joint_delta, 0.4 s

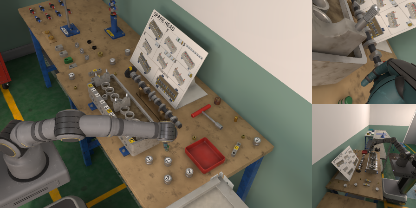R joints 53 53 34 71 11 51 -79, 561 -189 55, 0 0 -100, 77 64 0, 27, tips 13 12 105, 13 66 105, 5 36 62. Torso joints 488. Base. Camera 63 -836 1101, 39 58 -72, 84 -55 2

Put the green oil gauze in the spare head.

R500528497507498473482484t500508500i500491500m500500501 B500500500
